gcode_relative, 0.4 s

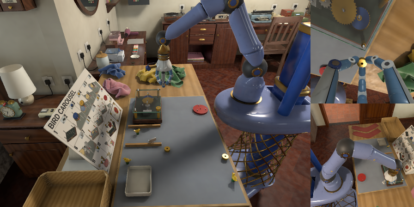R 505 -76 119, 0 -1 -100, -12 -99 1, 19, tips 0 -18 146, 14 9 147, -16 9 146. Base. Camera 556 849 648, 0 -81 -58, -100 2 -3

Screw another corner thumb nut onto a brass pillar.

G91 G1 X27.9 Y9.8 Z0.1 A-0.1 B0.5 C16.3 S3.5
M100 (thumb) 0.0 2.5 -1.1
M100 (index) -2.5 -2.9 -3.0
M100 (middle) 2.7 -2.3 -2.4
